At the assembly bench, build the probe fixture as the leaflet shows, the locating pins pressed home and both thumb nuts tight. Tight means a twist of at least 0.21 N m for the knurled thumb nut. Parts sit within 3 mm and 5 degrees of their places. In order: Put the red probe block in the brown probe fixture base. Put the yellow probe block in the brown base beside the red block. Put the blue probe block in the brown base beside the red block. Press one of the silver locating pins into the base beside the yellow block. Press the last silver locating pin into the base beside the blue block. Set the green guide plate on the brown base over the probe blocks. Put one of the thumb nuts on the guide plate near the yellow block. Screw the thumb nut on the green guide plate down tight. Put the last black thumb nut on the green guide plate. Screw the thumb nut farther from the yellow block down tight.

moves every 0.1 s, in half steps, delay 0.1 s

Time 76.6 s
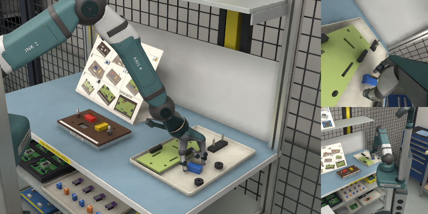C525 R532681534508598481584504555037t515511624i515582626m507543574e459554511

R503500495517532510500
R501500496519532509500
R501500496519532507500
R501500496519532505500
R499500496519532505500
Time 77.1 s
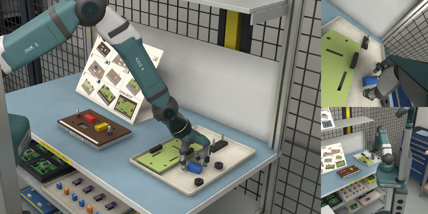C525 R532681534496600499596504527037t515511624i515582626m507543574e460555510

R499500496519530503500
R499500496521532503500
R499500494521532503500
R501500494520532501500
R499500494522530499500
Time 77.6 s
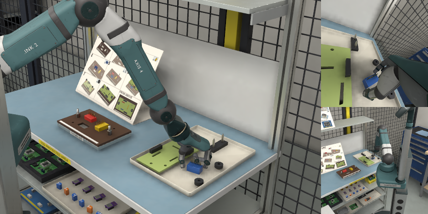C525 R532681533496598519600504500037t515511624i515582626m507543574e460554508

R497502496522530499500
R497500496522530497500
R497502496524528497500
R497502494524528495500
R495504495525528494500
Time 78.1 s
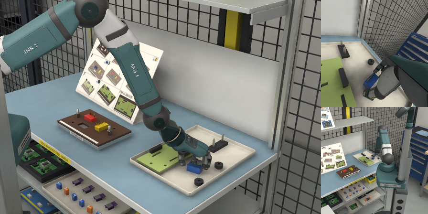C525 R532681533505593537597504477037t515511624i515582626m507543574e460555508

R497502496525526492500
R495502497525524490500
R495502497527524488500
R495504495529524488500
R497504496527520488500
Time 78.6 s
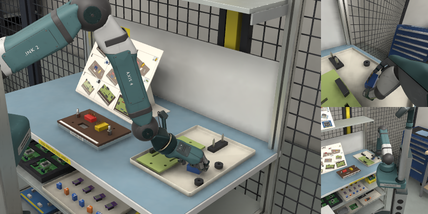C525 R532681533522581554590505456037t515511624i515582626m507543574e462557507

R498504498521516489500
R498502498513510492500
hold
R500500500502502500500
hold
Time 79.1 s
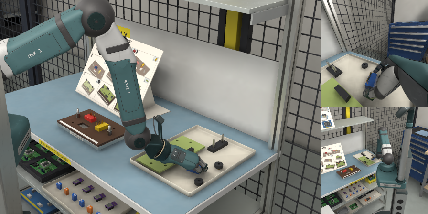C525 R532682533533572562585505448037t515511624i515582626m507543574e464560507

R500500500
Rt500505500i500496500
R498500498498498500500
R500500498496498501500t500501500i500499500
R500498498494498503500t500504500i500497500m500500499
R500498498496498503500t500499500i500499500m499500500
